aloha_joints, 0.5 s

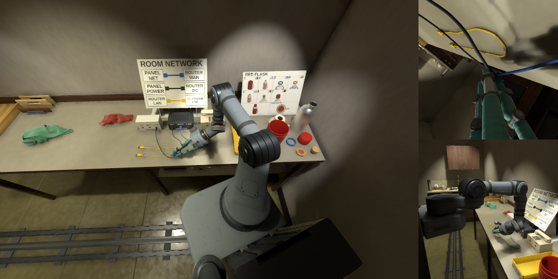R joints 41 -39 87 98 -65 -72 104, 502 143 56, 6 87 -49, -3 -49 -87, 18. Torso joints 917. Base. Camera 5 141 898, 50 -21 -84, -39 -92 0
[0.713, -0.675, 1.513, 1.713, -1.143, -1.248, 1.816, 0.14, 0.917, 0.000, 0.000, 0.000]

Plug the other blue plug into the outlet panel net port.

[0.670, -0.755, 1.441, 1.974, -0.622, -1.403, 1.700, 0.00, 0.917, 0.000, 0.000, 0.000]
